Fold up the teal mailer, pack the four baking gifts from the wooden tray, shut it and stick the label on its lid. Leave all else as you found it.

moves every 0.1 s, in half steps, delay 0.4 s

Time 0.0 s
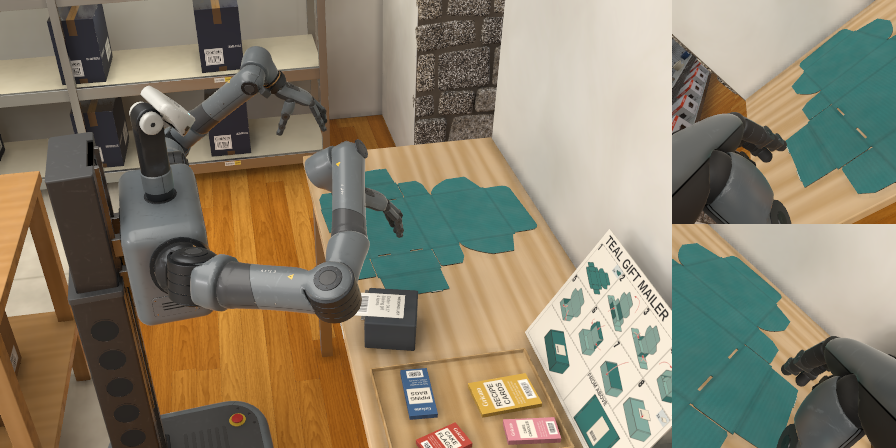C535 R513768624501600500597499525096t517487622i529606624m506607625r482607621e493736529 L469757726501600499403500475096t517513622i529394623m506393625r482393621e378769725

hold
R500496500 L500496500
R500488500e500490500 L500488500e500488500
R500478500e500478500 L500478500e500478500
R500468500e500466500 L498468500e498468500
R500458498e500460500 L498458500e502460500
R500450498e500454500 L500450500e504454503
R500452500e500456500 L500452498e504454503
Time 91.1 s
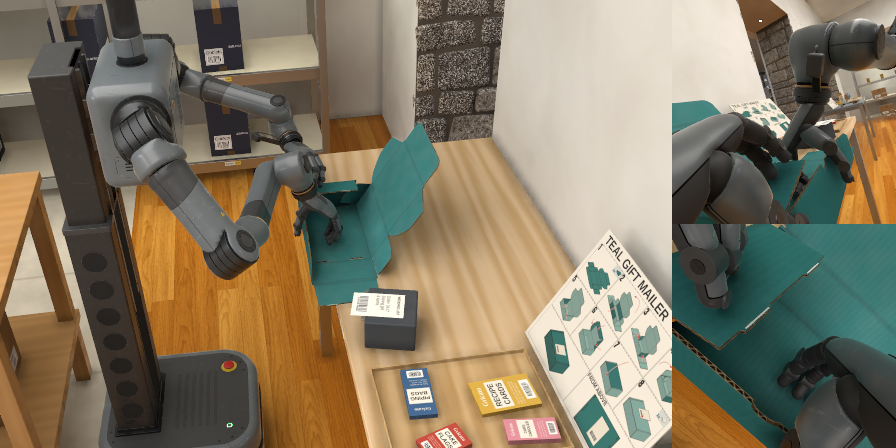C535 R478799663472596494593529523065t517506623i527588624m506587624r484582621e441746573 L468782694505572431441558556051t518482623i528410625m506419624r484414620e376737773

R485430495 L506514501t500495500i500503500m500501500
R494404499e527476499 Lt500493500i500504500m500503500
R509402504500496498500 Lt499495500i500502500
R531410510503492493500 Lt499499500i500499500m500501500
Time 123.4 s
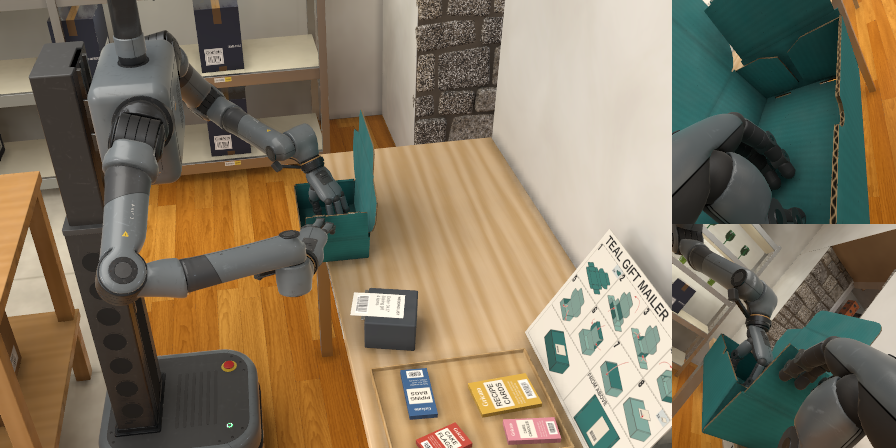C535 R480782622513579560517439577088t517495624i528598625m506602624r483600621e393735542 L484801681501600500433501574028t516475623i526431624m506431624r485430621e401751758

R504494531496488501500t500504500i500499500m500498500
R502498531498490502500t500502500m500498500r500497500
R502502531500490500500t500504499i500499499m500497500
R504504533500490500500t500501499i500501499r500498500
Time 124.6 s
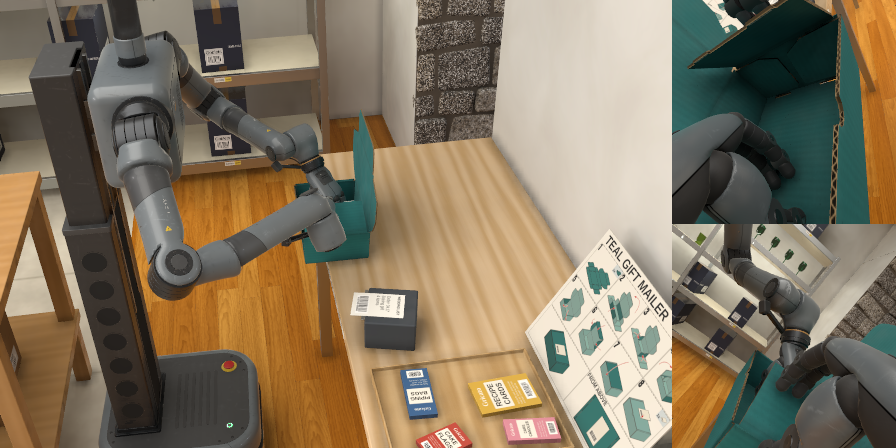C535 R481780642496586550492450586050t517519623i527582625m506588625r484586621e418736545 L484801681501600500433501574028t516475623i526431624m506431624r485430621e401751758

R504528509472498497500t499498500i500499500e529478495
R503526507468500496500t500503500r500497500
R503522505470500496500t500509500i500496500m500498500r500495500
R502518502478500498500
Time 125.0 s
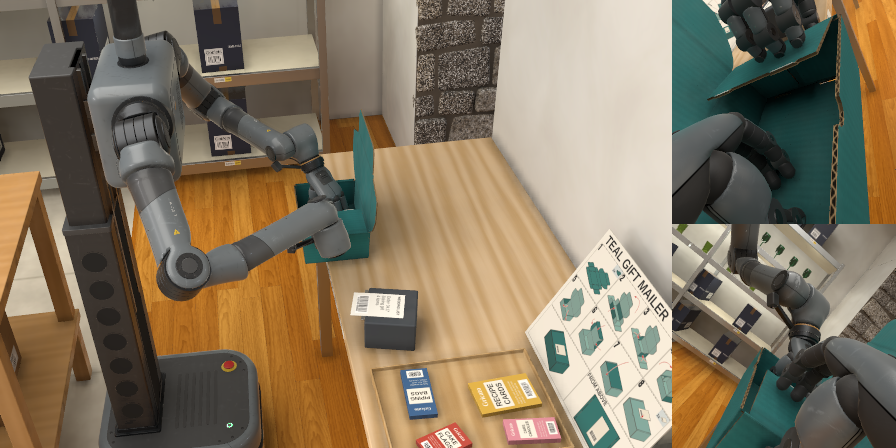C535 R481786646493586551489449585059t517509624i527585624m506584625r484585621e420741551 L484801681501600500433501574028t516475623i526431624m506431624r485430621e401751758

R502512502488500500500
R502508502t500505500i500496500m500497500r500496500
R502506502498500500500i500496500m500496500
Rt501505500i500496500
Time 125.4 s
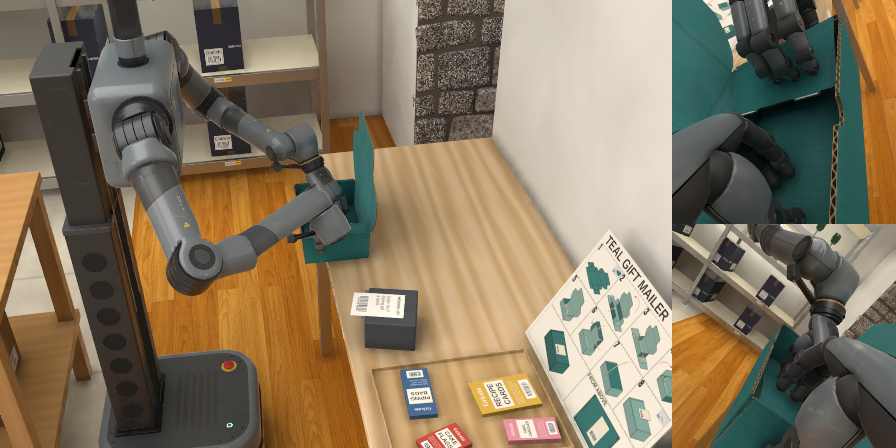C535 R482791647496595531487469594053t517513624i527582624m506583624r484580621e426737550 L484801681501600500433501574028t516475623i526431624m506431624r485430621e401751758

Rr500499500
Rt501504500i500498500m500498500
Rt501503500i500499500 L495524505
R502506502496500501500 L495508505
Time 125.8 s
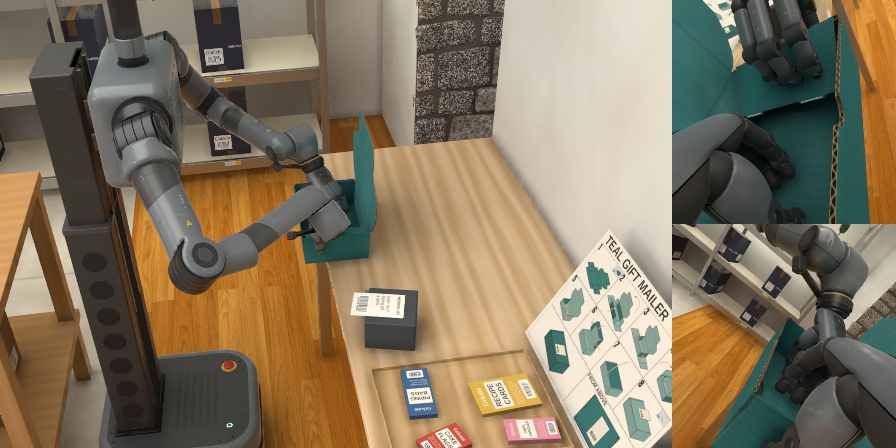C535 R482792647497596527487472595050t517514624i527580624m506581624r485577621e427736550 L484801681501600500433501574028t516475623i526431624m506431624r485430621e401751758

R502510502490500500500 L494486501
R502514500484500497500t500505500i500497500 L496448499t500502501i500500501m500499501
R500518500478500496500t500507499i500496500m500497500 L498408498t500504501i500498501m500498501r500499500
R498518500476500497500r500499500 L496402501i500498500m500498500
R500516500478500498500i500496500m500497500 L497414507500502500500t500501500i500499500m500500499r500500501
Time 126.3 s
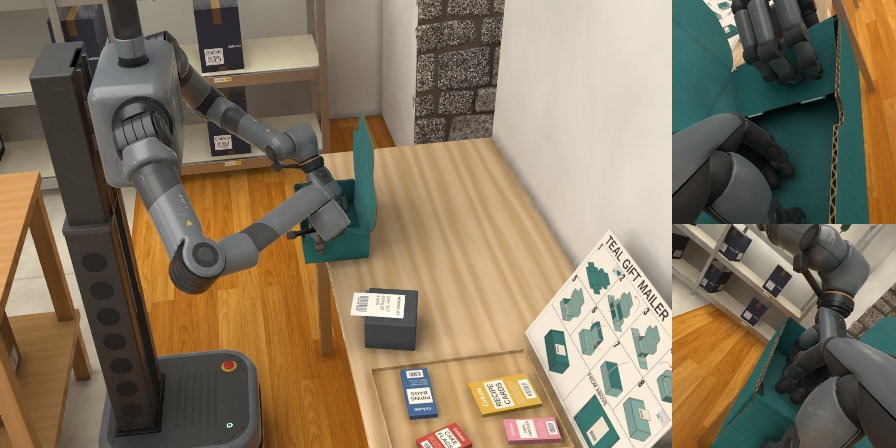C535 R482792647496597526487474596049t517515624i527580625m506581625r485577621e428736550 L484800681500600500433500574027t517474623i526430624m506431624r485430621e400751758

R502514500482500499500t500504500i500496500m500497500 L496440520500504500500t500504500i500496500m500497500r500497500
R500512498484500499500t500504500m500497500r500499500 L494464529500508502500t500500499i500499500m500499500r500499500
R499510496488500498500t500504500i500497500m500497500 L493478537500510502500t500505500i500495500m500494500r500495500
R499508496492500498500t500504500i500497500m500497500r500499500 L492482539500510500500t500501500i500499500m500499500r500499500
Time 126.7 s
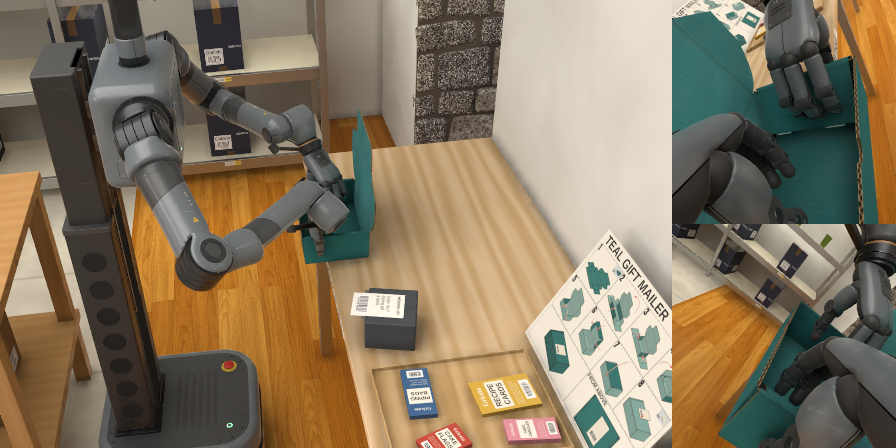C535 R482795646499599512487488598042t517519623i526577624m506578624r485576621e431734551 L483785681500600500433500574031t517477624i526430625m506430625r485429621e403747761

R501506494t499505500i500496500m500497500r500499500 L491484539500508500500t500506500i500495500m500495500r500495500
R501506494t500505499i500496499m500497499r500499500 L492486539500508500500t500501500i500499500m500499500r500499500
R502504492t500506499i500495499m500496499r500499500 L493488546500510502500t500506500i501495500m500494500r499494500
R500504492t500506498i500495499m500496499r500498500 L491492555500510502500t500501500i500499500m500499500r500499500
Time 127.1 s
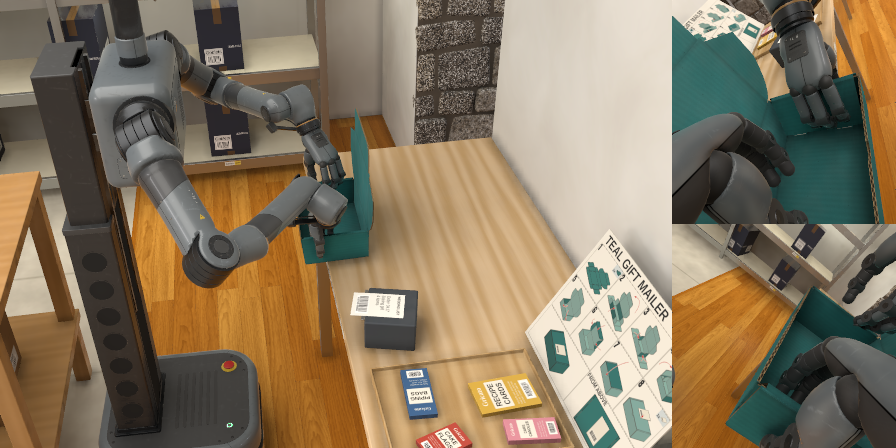C535 R482797645500600500487500599036t517522623i526573624m506575624r485575621e434734553 L481775687500600500436500577035t517479623i526427625m506427624r485427621e402742767

R499502494t500506499i500495500 L490494563500508500500t500506500i501495500m500495500r500495500
R499502496502500500500t501506499i500494499m500497500r500498500 L489496567500508500500t500501500i500499500m500499500r500499500
R500500498t501506499i500494499m500497500r500498500 L491496568500510500500t500506500i501495500m500495500r500494500
R500500498t501508498i500493498m500496499 L491498568500510500500t500501500i500499500m500499500r500499500
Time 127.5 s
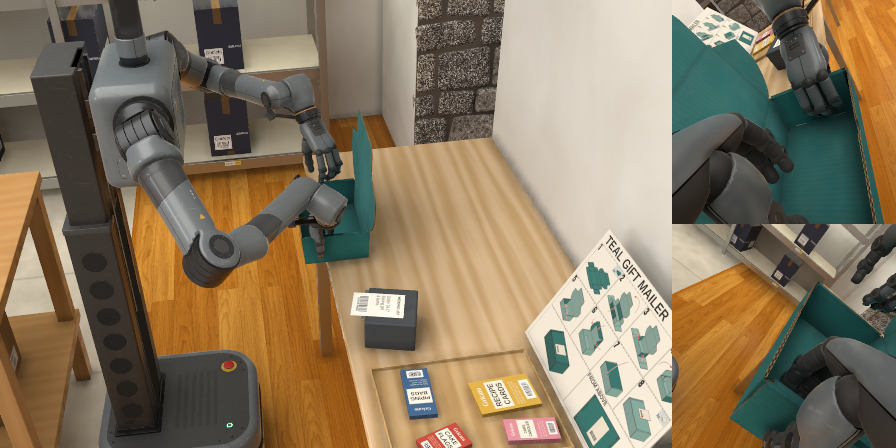C535 R482798644500600498487502599028t517526623i526570624m506571624r485574621e434734553 L479772696500600500442500581044t517483624i526423625m506423625r485423621e398736773

R500498498t501509498i500492498m500495499r500498500 L491496568500508502500t500506500i501495500m500495500r500495500
Rt501511498r500498500 L492496564500508502500t500501500i500499500m500499500r500499500
R500496500t501512497i500492498r500498499 L495498550500506500500t500506500i501494500m500494500r499494500
R500492500t501513497i500491498m500495499r500497499 L496500530502504500500t500507500i501493500m500493500r499493500
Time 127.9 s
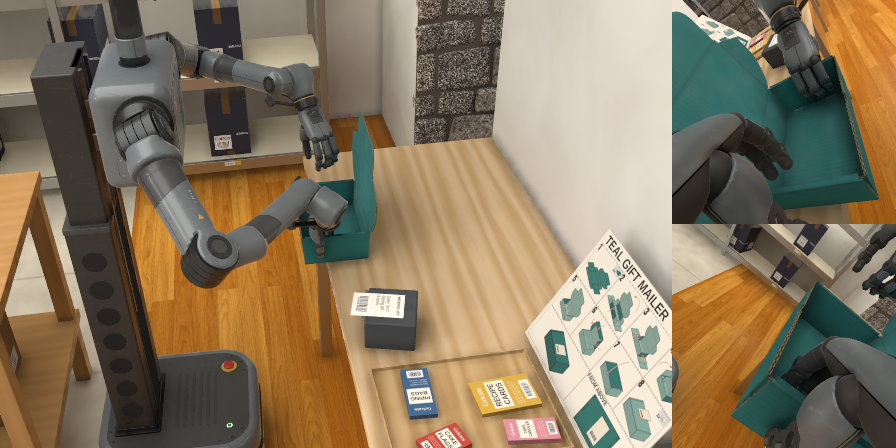C535 R482798643500600499487501599023t517529622i525568624m506569624r485572621e433734552 L477771710500600500448500585052t517487624i527419625m506419625r484419621e390728779

R500490500t502514496i499490498m500494498 L497500514
R500490500t502515496i499489498m500494498
Rt502516495i499488497m500493498r500499500 L500500500
Rt502517495
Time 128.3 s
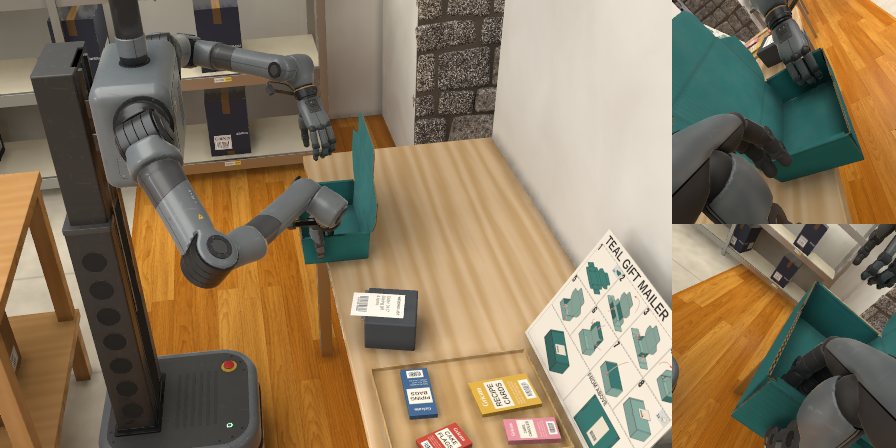C535 R482798643500600499487501599022t516530623i525567624m506568624r485569621e433733552 L476771723500600499453501588060t517491624i527415625m506415625r484415621e385722781

Rt502519494i499487496m500492498r500499500
hold
R500504500t503521493i499486496m500492497r500498500
R500510500t503522493i499485496m500491497
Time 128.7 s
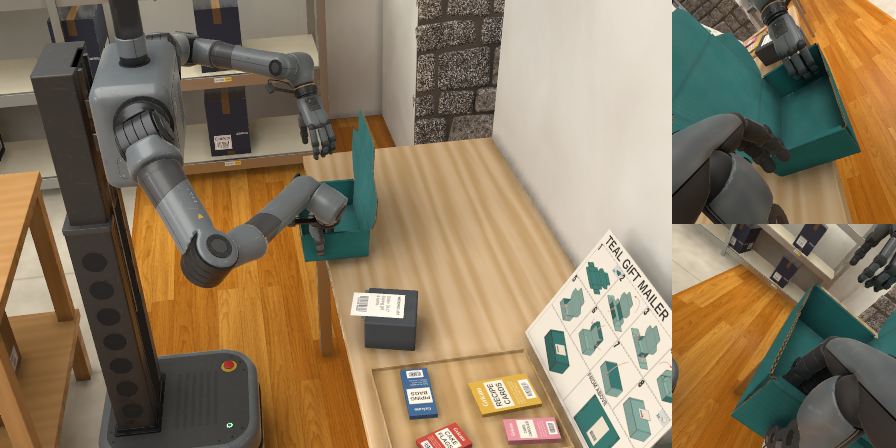C535 R482796643500600499487501599020t516530623i525567624m506567624r486567620e433733551 L476771725500600500453500589072t517498624i528409625m506409625r483409621e384721782

R500510500t503523492i499485495r500498500
R500508500t503525491i499484495r500498500
hold
Rt504527490m500491497r500497499
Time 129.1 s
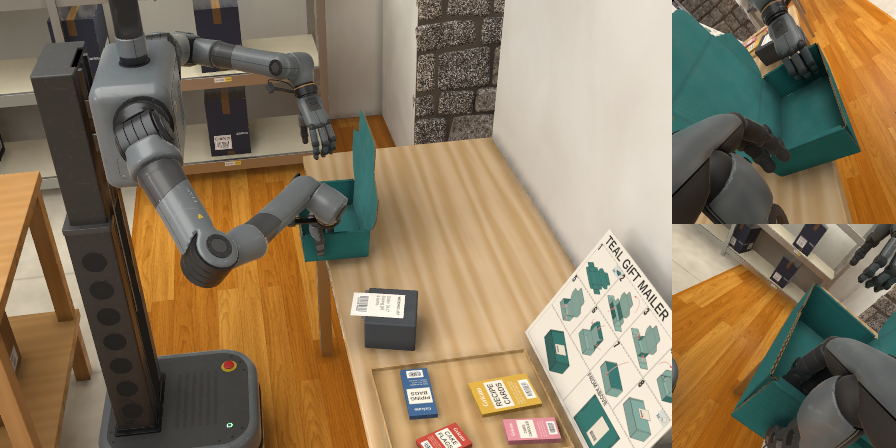C535 R482796643500600499487501599019t516530623i525566624m506567624r486567620e433733552 L476771725500600500453500588072t517498624i528409625m506409625r483409621e384721782

hold
hold
Rt504526490i499483494m500490497r500498500
hold
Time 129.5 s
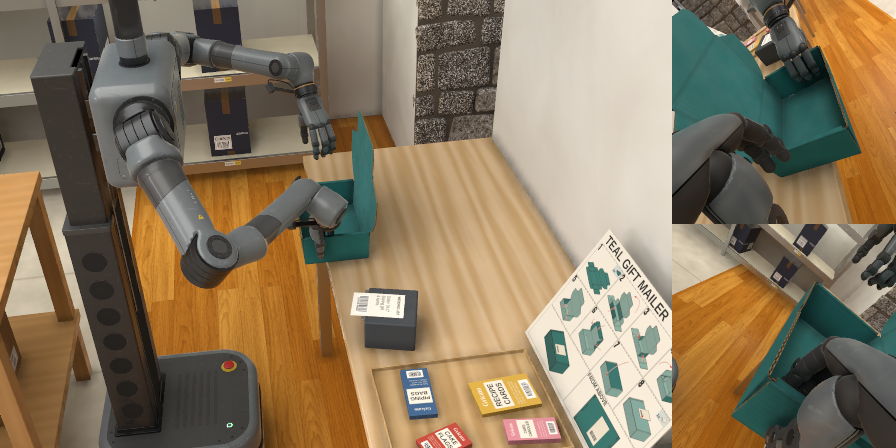C535 R482798643500600499487501599018t516530623i525565624m506566624r486566620e433734552 L476771725500600500453500588072t517498624i528409625m506409625r483409621e384721782

hold
R498498500t503522491i499485495m500493498r500498500
Ri499485495m500493498
Ri499484494m500492497r500498500
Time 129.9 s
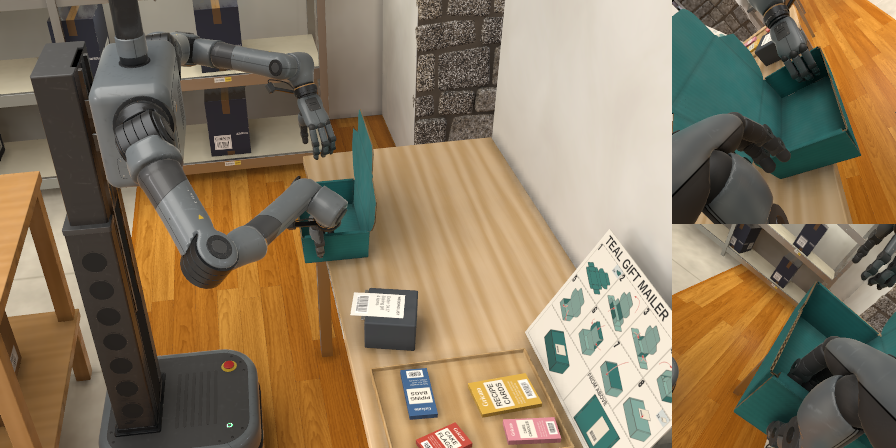C535 R482798643500600499487501599012t516535622i525563624m506563624r486564620e433734552 L476771725500600500453500588072t517498624i528409625m506409625r483409621e384721782

Rt503521491i499483493m500491496r500498500
hold
R500498500
R500492500
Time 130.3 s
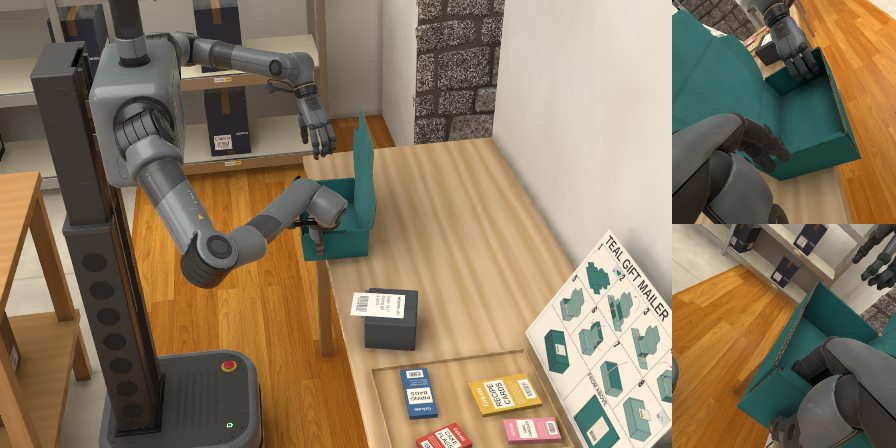C535 R482798643500600499487501599004t517540621i525560624m506560624r486562620e433733552 L476771725500600500453500588072t517498624i528409625m506409625r483409621e384721782

R500490500i499484494r500498499
R498492500
R498494500
hold
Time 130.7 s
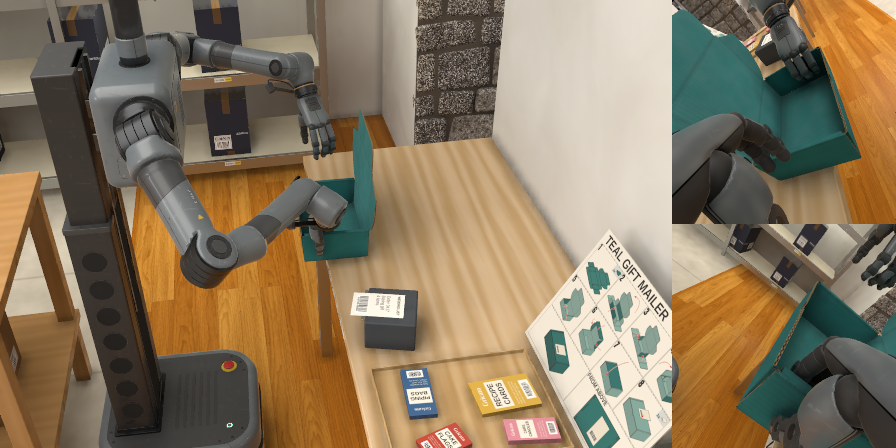C535 R482798643500600499487501599004t516539622i525559624m506560624r486561620e433733552 L476771725500600500453500588072t517498624i528409625m506409625r483409621e384721782

hold
hold
B505500500
B516500500
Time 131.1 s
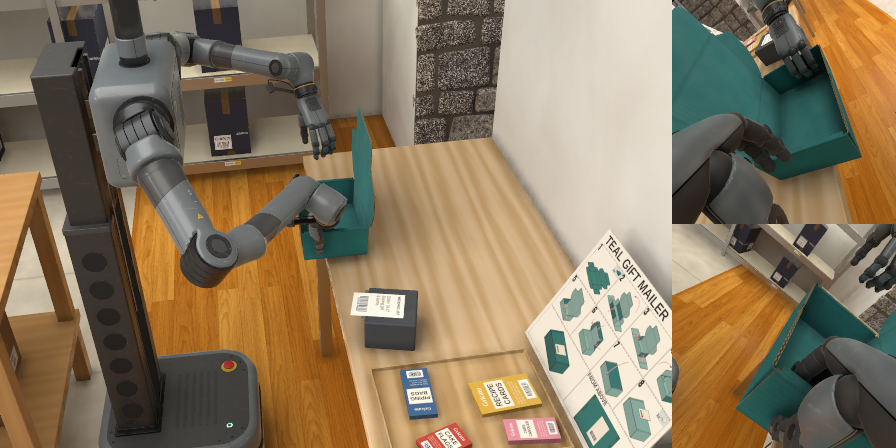C535 R482796643500600499487501599004t516539622i525559624m506560624r486560620e433733551 L476771725500600500453500588072t517498624i528409625m506409625r483409621e384721782

B530500500
B542500500
B552500500
B558500501
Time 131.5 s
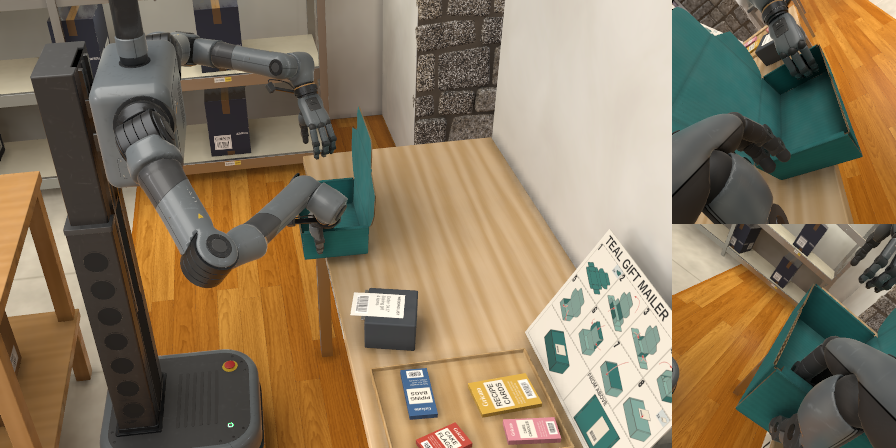C535 R483796643500600499487501599004t516539622i525559624m506560624r486561620e434733551 L476770725500600500453500588072t517498624i528409625m506409625r483409621e385721782

R502500500 B561500501
B560500501
B557500501
B550500501
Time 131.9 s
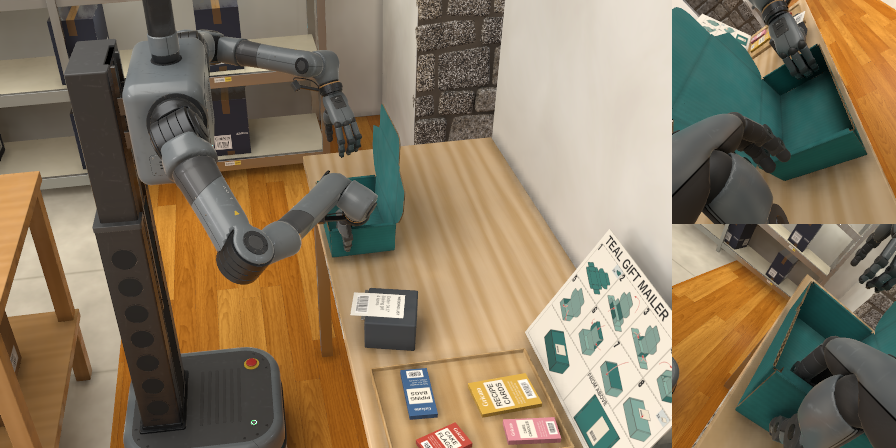C535 R503796645500600499487501599004t516539622i525558624m506560624r486561620e450733553 L496771728500600500453500588072t517498624i528409625m506409625r483409621e402721784

B539500501
B526500500
B512500500
hold
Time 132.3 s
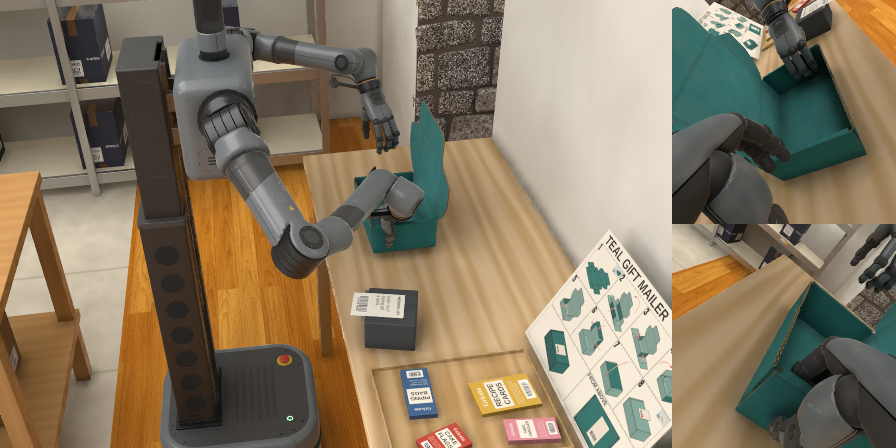C535 R528796649500600499487501599004t516539622i525558624m506560624r486561620e476733557 L521771731500600500453500588072t517498624i528409625m506409625r483409621e427721787

Rt504521492m500491496
hold
hold
hold
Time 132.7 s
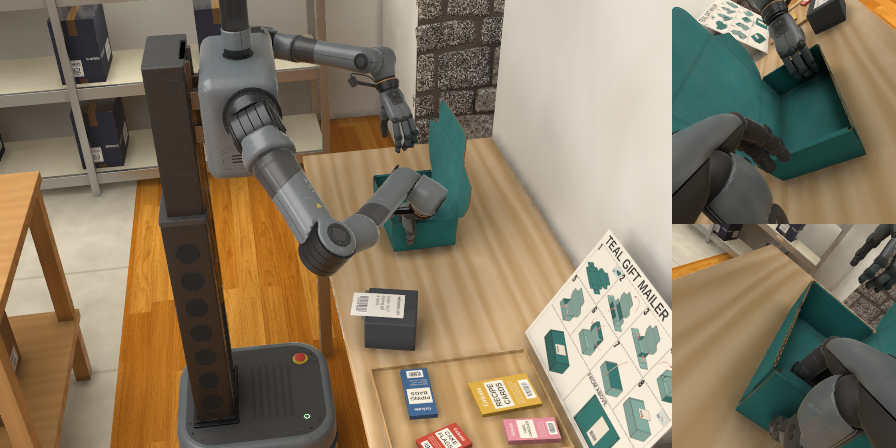C535 R538796650499600499486501599004t516539622i525558624m506560624r486561620e489733559 L531771732500600500453500588072t517498624i528409625m506409625r483409621e439721789

hold
hold
hold
Re486522508
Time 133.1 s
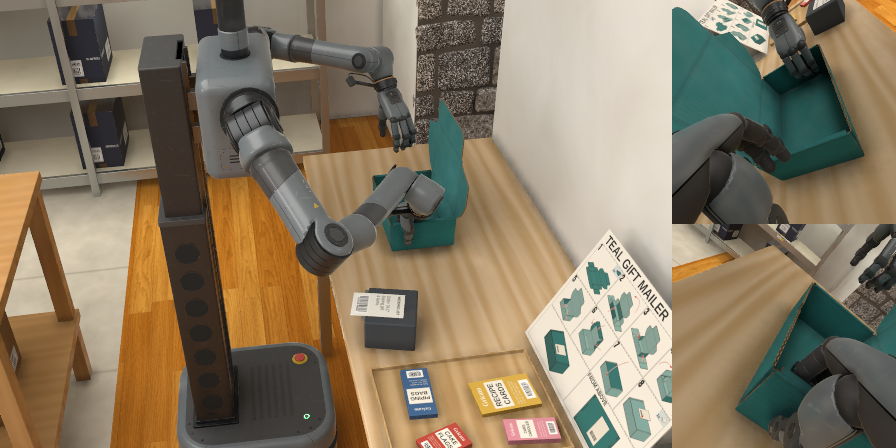C535 R537796650500600499487501599004t516539622i525559624m506559624r486561620e488733559 L530771732500600500453500588072t517498624i528409625m506409625r483409621e439721789

Re470550519
R500500500e460564529
Re456566536
Re457564545
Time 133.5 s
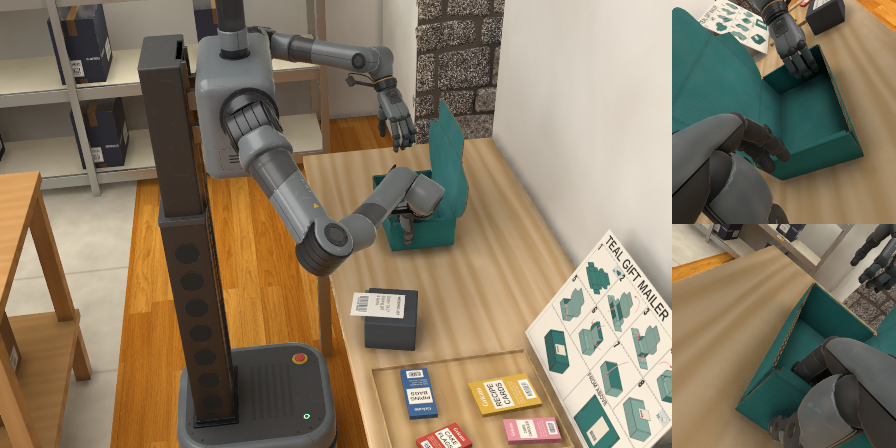C535 R537796650500600499486501599004t516539622i525559624m506559624r486561620e488733559 L530771732500600500453500588072t517498624i528409625m506409625r483409621e439721789

R502500498e458560551
Re458558557
Re462552558
R500500500t504520491i499485494m500490495e476532540
